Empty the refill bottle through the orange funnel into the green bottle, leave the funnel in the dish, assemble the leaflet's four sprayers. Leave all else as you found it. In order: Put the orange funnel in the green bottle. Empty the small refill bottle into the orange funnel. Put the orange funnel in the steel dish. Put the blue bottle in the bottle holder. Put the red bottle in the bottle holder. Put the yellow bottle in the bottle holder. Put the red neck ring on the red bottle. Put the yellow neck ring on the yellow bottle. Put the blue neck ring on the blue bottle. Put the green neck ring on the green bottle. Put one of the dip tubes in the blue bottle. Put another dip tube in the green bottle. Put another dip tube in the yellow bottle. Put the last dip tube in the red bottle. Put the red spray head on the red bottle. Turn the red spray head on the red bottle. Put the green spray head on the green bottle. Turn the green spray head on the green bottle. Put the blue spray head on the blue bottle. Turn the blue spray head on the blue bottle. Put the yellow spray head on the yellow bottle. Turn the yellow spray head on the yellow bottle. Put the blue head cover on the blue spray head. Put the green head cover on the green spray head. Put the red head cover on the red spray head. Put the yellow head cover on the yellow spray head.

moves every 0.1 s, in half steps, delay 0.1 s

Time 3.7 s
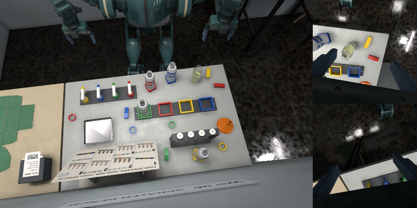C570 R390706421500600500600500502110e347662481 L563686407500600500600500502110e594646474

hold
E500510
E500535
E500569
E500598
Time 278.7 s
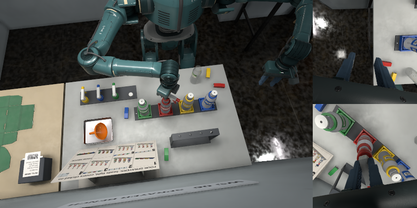C570 R502697338499600500551500586015e430649353 L617695350498599486401500513040e645642428

R500508500
R500508500
R500508500
R500508500
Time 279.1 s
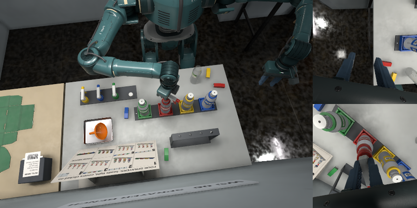C570 R502699338500600500551500586015e429650353 L617695350498599486401500513040e645642428

R500508500
R500508500
R500508500
R500508500
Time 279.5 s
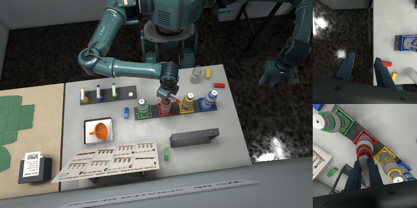C570 R502700338499600500551500586015e429650353 L617695350498599486401500513040e645642428

R500508500
R500508500
R500508500
R500508500
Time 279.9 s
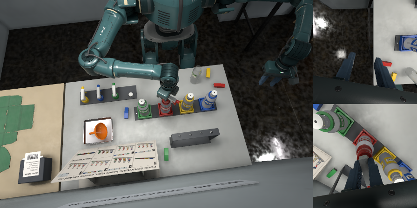C570 R502702338500600500551500586015e429651353 L617695350498599486401500513040e645642428

R500500500
hold
hold
hold
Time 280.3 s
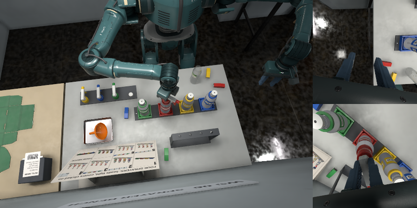C570 R502702338500600500551500586015e429651353 L617695350498599486401500513040e645642428

hold
hold
R500500500500502500500
R500502500500510500500
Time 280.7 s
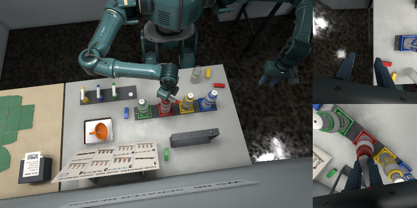C570 R502702338500600500551500586015e429651353 L617695350498599486401500513040e645642428

R500504500500518500500
R500504500500516500500
R500506500500510500500
R500506500500524500500
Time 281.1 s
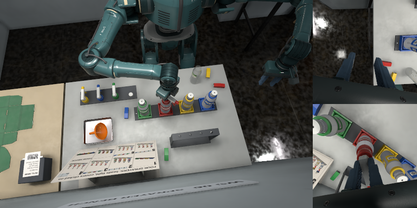C570 R502702338500600500559500580015e429652353 L617695350498599486401500513040e645642428

R500504500500542500500
R500504500500552500500
R500504500500554500500
R500504500500556500500
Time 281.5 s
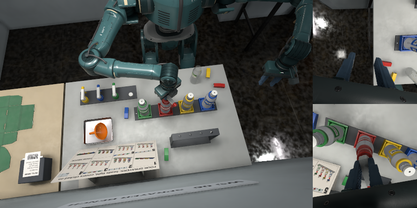C570 R502702338500600500580500559015e429652353 L617695350498599486401500513040e645642428

R500504500500556500500
R500504500500554500500
R500504500500554500500
R500504500500556500500
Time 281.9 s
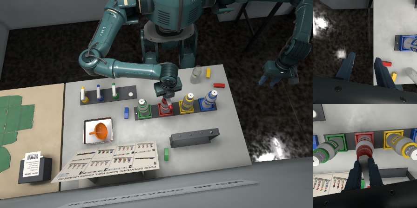C570 R502702338500600500597500524015e429652353 L617695350498599486401500513040e645642428

R500504500500556500500
R500504500500556500500
R500504500500554500500
R500504500500554500500
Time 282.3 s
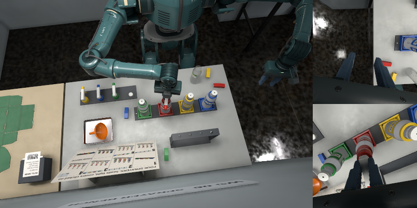C570 R502702338500600500599500484015e429653353 L617695350498599486401500513040e645642428

R502504500500556500500
R502504500500556500500
R500504500500554500500
R500504500500554500500
